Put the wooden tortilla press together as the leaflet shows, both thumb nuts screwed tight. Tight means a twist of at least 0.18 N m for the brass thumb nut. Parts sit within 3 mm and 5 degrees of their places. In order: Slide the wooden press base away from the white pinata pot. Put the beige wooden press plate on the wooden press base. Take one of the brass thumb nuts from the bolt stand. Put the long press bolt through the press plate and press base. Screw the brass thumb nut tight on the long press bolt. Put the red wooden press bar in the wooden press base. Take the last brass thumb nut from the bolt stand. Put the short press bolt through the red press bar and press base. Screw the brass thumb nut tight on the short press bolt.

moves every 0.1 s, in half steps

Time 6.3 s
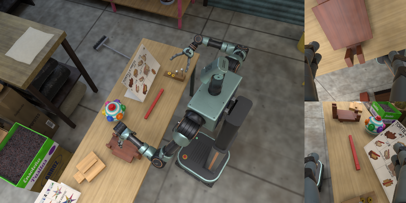C562 R509872526433547442427473563126t500425646i512574647m488574647e617843521 L408905389501600500580500560120t500569647i512431648m488431648e471863343

L515514481500578500500t500500498i500502499m500502499
L515516479501580499500t500498499i500503499m500503499
L514516480501580499500i500504500m500504500
L515514481500580500500t500496500i500504500m500504500
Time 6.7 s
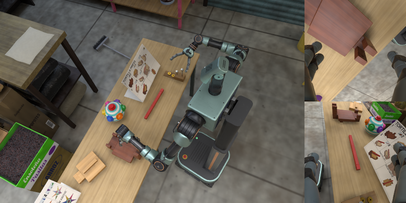C562 R509872526433547442427473563126t500425646i512574647m488574647e617843521 L411908386501600500599499514116t500567646i512435647m488435647e473862338

L517514483500580500500t500496500i500504500m500504500
L517514483500578500500t500493500i500504500m500504500
L515514481500578500500t500492500i500504500m500504500
L514516480500580500500i500504500m500504500
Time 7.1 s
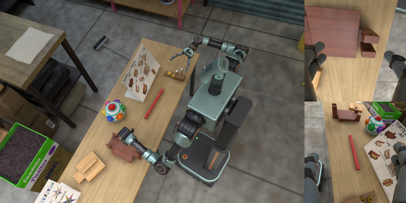C562 R509872526433547442427473563126t500425646i512574647m488574647e617843521 L414911382501600499587499450103t500560646i512440647m488440647e476862333

L514516480500578500500i500504500m500504500
L515516481500580500500t500501500i500504500m500504500
L515514481501578499500t500499500i500504500m500504500
L515514481501580499500i500504500m500504500
